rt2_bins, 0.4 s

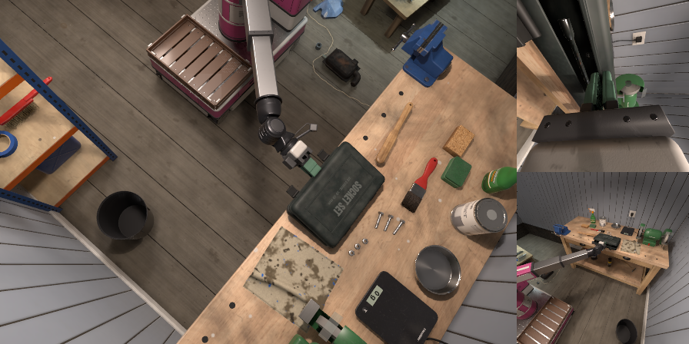R 611 864 77, 1 98 -18, 0 18 98, 5. Camera 1004 840 1081, -26 -10 -96, -64 76 9

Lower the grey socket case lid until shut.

0 128 128 126 131 128 128 255
